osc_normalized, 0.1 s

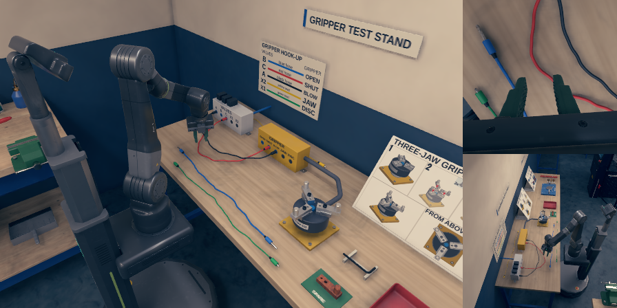R 400 172 958, 8 19 -98, 91 -40 0, 33. Base. Camera -210 -913 1764, 47 66 -59, 81 -59 -2

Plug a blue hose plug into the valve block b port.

[-0.054, 0.083, -0.020, 0.003, -0.006, 0.093, 0.39, 0.000, 0.000, 0.000]
